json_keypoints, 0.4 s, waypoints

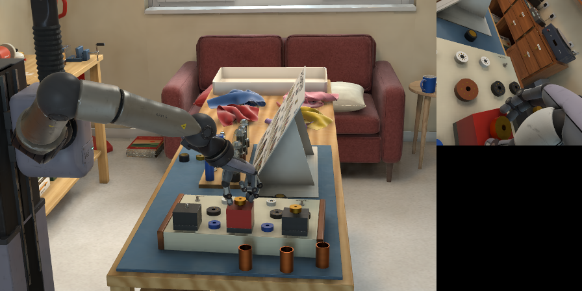R 518 -163 124, 0 -1 -100, 85 53 -1, 34, tips 13 16 104, 20 63 105, 6 62 105, -9 34 55. Base. Camera 663 -1568 718, -13 94 -31, 99 13 -3
{"arm": {"points": [518.2, -162.7, 244.4, 494.8, -177.9, 124.6, 540.6, -149.0, 124.2], "thumb": [12.8, 15.7, 104.5], "index": [20.5, 62.6, 105.3], "middle": [5.6, 62.3, 105.1], "ring": [-8.7, 33.9, 55.4]}, "base": [0.0, 0.0, 0.000]}

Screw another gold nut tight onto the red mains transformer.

{"arm": {"points": [518.7, -165.0, 245.2, 514.3, -192.4, 125.3, 522.6, -138.9, 125.1], "thumb": [12.7, 15.6, 104.5], "ring": [-8.7, 34.0, 54.9]}}
